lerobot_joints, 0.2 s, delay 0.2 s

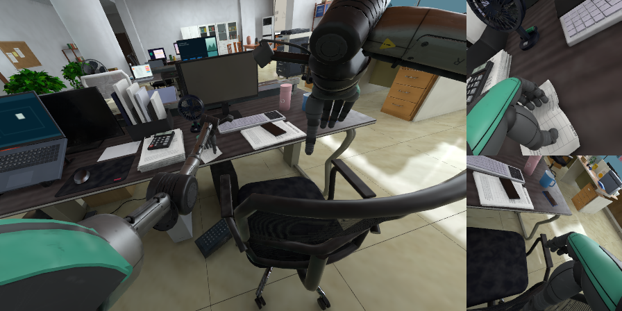R joints 110 12 -74 94 -119 100 -105, 529 70 1023, 0 0 -100, 100 0 0, 96, tips 15 -12 123, 21 106 124, 4 106 125, -13 107 122, -28 104 102. L joints 66 21 8 44 -19 -70 44, 682 534 767, 2 0 -100, -47 -88 -1, 48, tips 15 -16 124, 21 -78 125, 4 -80 125, -12 -80 122, -27 -82 109. Torso joints 165. Camera 180 48 1220, 65 47 -60, 50 -86 -12
{"right_j1.pos": 109.8, "right_j2.pos": 11.8, "right_j3.pos": -73.5, "right_j4.pos": 93.8, "right_j5.pos": -119.4, "right_j6.pos": 100.2, "right_j7.pos": -105.1, "right_grip.pos": 100, "right_thumb_x.pos": 14.9, "right_thumb_y.pos": -12.0, "right_thumb_z.pos": 123.1, "right_index_x.pos": 21.1, "right_index_y.pos": 105.6, "right_index_z.pos": 124.2, "right_middle_x.pos": 3.9, "right_middle_y.pos": 106.3, "right_middle_z.pos": 125.3, "right_ring_x.pos": -12.6, "right_ring_y.pos": 106.7, "right_ring_z.pos": 121.6, "right_little_x.pos": -28.2, "right_little_y.pos": 104.3, "right_little_z.pos": 102.2, "left_j1.pos": 66.0, "left_j2.pos": 21.0, "left_j3.pos": 8.2, "left_j4.pos": 44.2, "left_j5.pos": -18.6, "left_j6.pos": -70.5, "left_j7.pos": 43.5, "left_grip.pos": 50, "left_thumb_x.pos": 15.1, "left_thumb_y.pos": -16.4, "left_thumb_z.pos": 124.2, "left_index_x.pos": 21.1, "left_index_y.pos": -78.2, "left_index_z.pos": 125.3, "left_middle_x.pos": 4.2, "left_middle_y.pos": -79.7, "left_middle_z.pos": 125.4, "left_ring_x.pos": -12.2, "left_ring_y.pos": -79.8, "left_ring_z.pos": 121.8, "left_little_x.pos": -27.4, "left_little_y.pos": -81.8, "left_little_z.pos": 109.1, "t1.pos": 165.5}

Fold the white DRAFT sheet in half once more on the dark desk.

{"right_j1.pos": 109.8, "right_j2.pos": 11.7, "right_j3.pos": -73.5, "right_j4.pos": 93.7, "right_j5.pos": -119.4, "right_j6.pos": 100.2, "right_j7.pos": -105.1, "right_grip.pos": 100, "right_thumb_x.pos": 14.9, "right_thumb_y.pos": -12.0, "right_thumb_z.pos": 123.1, "right_index_x.pos": 21.1, "right_index_y.pos": 105.6, "right_index_z.pos": 124.3, "right_middle_x.pos": 3.9, "right_middle_y.pos": 106.3, "right_middle_z.pos": 125.3, "right_ring_x.pos": -12.6, "right_ring_y.pos": 106.7, "right_ring_z.pos": 121.6, "right_little_x.pos": -28.2, "right_little_y.pos": 104.3, "right_little_z.pos": 102.2, "left_j1.pos": 66.1, "left_j2.pos": 21.0, "left_j3.pos": 8.1, "left_j4.pos": 43.3, "left_j5.pos": -18.7, "left_j6.pos": -69.8, "left_j7.pos": 43.8, "left_grip.pos": 50, "left_thumb_x.pos": 14.9, "left_thumb_y.pos": -17.0, "left_thumb_z.pos": 124.1, "left_index_x.pos": 21.1, "left_index_y.pos": -78.1, "left_index_z.pos": 125.3, "left_middle_x.pos": 4.2, "left_middle_y.pos": -78.6, "left_middle_z.pos": 125.4, "left_ring_x.pos": -12.2, "left_ring_y.pos": -74.8, "left_ring_z.pos": 121.8, "left_little_x.pos": -27.4, "left_little_y.pos": -76.8, "left_little_z.pos": 109.1, "t1.pos": 165.4}
